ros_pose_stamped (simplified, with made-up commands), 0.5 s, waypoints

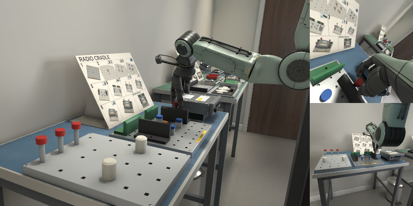R 214 -454 920, -1 -1 -100, -50 -87 1, 10, tips 6 36 150, 34 77 150, 8 54 84, -13 50 74. Base. Camera 737 384 1157, -44 -87 -24, -90 44 5
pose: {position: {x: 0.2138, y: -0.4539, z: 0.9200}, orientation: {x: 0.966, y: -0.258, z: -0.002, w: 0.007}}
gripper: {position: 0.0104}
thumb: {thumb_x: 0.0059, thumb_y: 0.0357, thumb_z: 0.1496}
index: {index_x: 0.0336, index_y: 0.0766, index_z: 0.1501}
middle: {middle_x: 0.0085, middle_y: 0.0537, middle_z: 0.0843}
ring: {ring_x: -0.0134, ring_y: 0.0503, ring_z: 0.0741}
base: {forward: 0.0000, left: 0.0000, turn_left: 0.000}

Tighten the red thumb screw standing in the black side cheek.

pose: {position: {x: 0.2138, y: -0.4539, z: 0.9200}, orientation: {x: 0.966, y: -0.259, z: -0.003, w: 0.007}}
gripper: {position: 0.0000}
thumb: {thumb_x: 0.0181, thumb_y: 0.0533, thumb_z: 0.1482}
index: {index_x: 0.0300, index_y: 0.0586, index_z: 0.1460}
middle: {middle_x: 0.0084, middle_y: 0.0537, middle_z: 0.0843}
ring: {ring_x: -0.0134, ring_y: 0.0503, ring_z: 0.0733}
